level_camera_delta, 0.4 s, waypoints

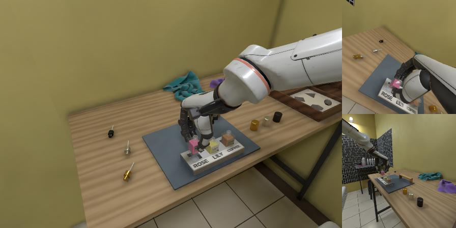R 62 412 441, 0 100 0, -46 0 89, 30, tips 21 41 176, 34 92 178, 9 92 178, -14 60 80, -31 59 73. Camera 513, -2 58 82, 100 3 0

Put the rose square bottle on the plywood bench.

R499461509500500500485t501510497i499494498m500495498r500500500l501500500
